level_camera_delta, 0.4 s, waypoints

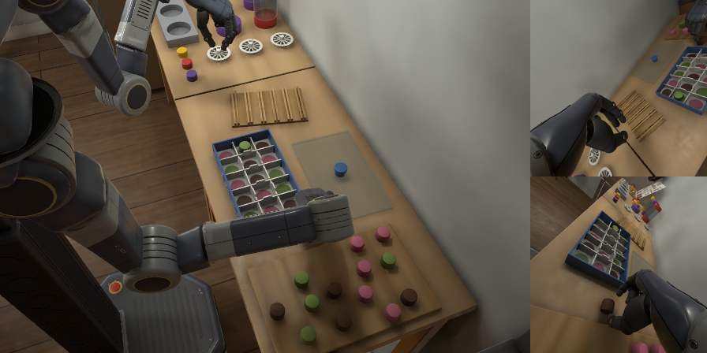R 89 804 488, 7 100 0, -14 1 99, 23, tips 15 20 125, 15 73 125, 6 43 73, -10 41 63, -22 40 56. L -114 640 908, 0 100 0, -100 0 5, 13, tips 15 -33 124, 24 -61 126, 6 -61 126, -10 -40 66, -22 -39 59. Base. Camera 852, 0 79 61, 100 0 0

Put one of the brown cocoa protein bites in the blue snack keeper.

R499500500498550474501t500500500i500500500m500500501r500500502l500500502 L500500500500500500501t500500500i500501500m500500500r500500500l500500500 B500500500
